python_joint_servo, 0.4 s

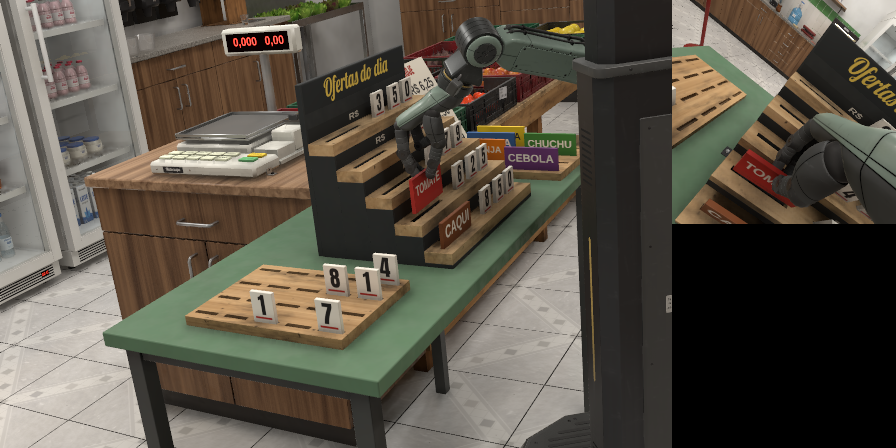R joints -101 -15 124 -26 -83 44, 88 366 940, 0 -1 -100, 59 81 -1, 3, tips 19 46 148, 31 67 150, 8 68 149, -13 52 68. Torso joints 787. Base. Camera -1482 641 1391, 95 -6 -32, -10 -99 -13
arm.servo_j([-1.757, -0.270, 2.164, -0.455, -1.448, 0.771])
arm.gripper.move(0.003)
arm.move_thumb(0.019, 0.046, 0.148)
arm.move_index(0.031, 0.067, 0.150)
arm.move_middle(0.008, 0.068, 0.149)
arm.move_ring(-0.013, 0.052, 0.068)
torso.move(0.787)
base.move(0.000, 0.000, 0.000)

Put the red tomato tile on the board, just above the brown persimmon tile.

arm.servo_j([-1.751, -0.276, 2.153, -0.447, -1.420, 0.768])
arm.gripper.move(0.000)
arm.move_thumb(0.021, 0.060, 0.143)
arm.move_index(0.030, 0.060, 0.147)
arm.move_middle(0.008, 0.061, 0.146)
